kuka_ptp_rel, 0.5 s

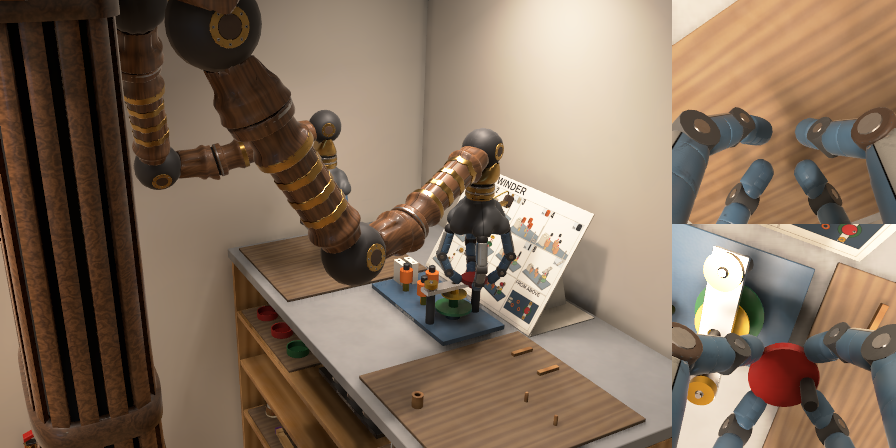R joints -3 25 -19 85 8 -109 140, 683 -65 145, 0 0 -100, -46 -89 0, 51, tips 0 -36 178, 36 0 178, 0 35 178, -35 0 178. L joints 85 29 -89 105 30 -104 26, 551 393 108, 0 0 -100, -97 -25 0, 33, tips 0 26 178, 27 0 179, 0 -26 178, -27 0 179. Torso joints 604. Base. Camera -222 -1219 826, 41 83 -36, 89 -45 -1

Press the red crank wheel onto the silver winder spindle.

R: PTP_REL {A1 -6.80, A2 2.54, A3 1.44, A4 -2.85, A5 -0.08, A6 0.51, A7 12.77}
R: GRIP(36.2)
L: PTP_REL {A1 -0.01, A2 -0.03, A3 -0.04, A4 0.10, A5 -0.06, A6 -0.07, A7 0.08}
